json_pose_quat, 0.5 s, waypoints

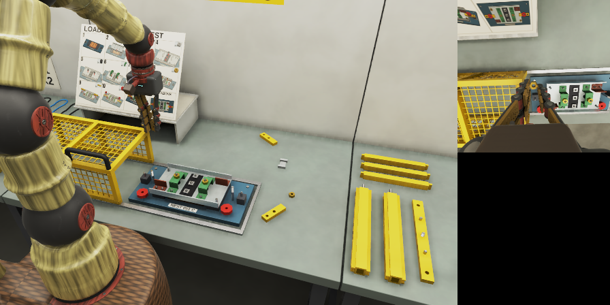R 509 31 995, 2 1 -100, -5 -100 -1, 16. Camera -364 -461 1603, 77 22 -60, 25 -97 -2
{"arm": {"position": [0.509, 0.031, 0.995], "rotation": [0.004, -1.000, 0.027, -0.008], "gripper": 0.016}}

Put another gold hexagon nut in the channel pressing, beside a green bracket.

{"arm": {"position": [0.451, -0.029, 0.913], "rotation": [0.001, -0.998, -0.056, -0.002], "gripper": 0.009}}
